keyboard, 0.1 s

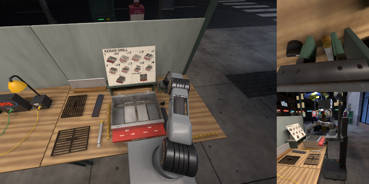R 227 759 665, -23 97 7, -97 -22 -8, 34. Base. Head -8 50. Camera 802, 0 77 64, 100 0 0

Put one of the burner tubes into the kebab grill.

> w3
